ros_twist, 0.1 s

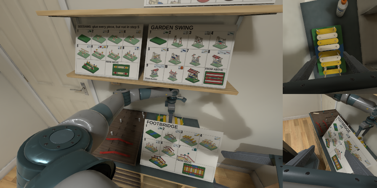R 393 -61 344, -1 71 -71, 100 1 0, 113. L 697 259 98, 5 -9 -99, -87 -49 0, 99. Base. Head 42 36. Camera 122 58 744, 60 54 -59, 67 -74 0

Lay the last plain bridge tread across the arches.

right_twist: {linear: {x: 0.000, y: 0.000, z: 0.000}, angular: {x: 0.00, y: 0.00, z: 0.00}}
right_gripper: {position: 0.113}
left_twist: {linear: {x: -0.097, y: 0.139, z: 0.004}, angular: {x: 0.00, y: 0.00, z: 0.00}}
left_gripper: {position: 0.099}
cmd_vel: {linear: {x: 0.000, y: 0.000}, angular: {z: 0.00}}
head: {pan: 0.00, tilt: 0.00}
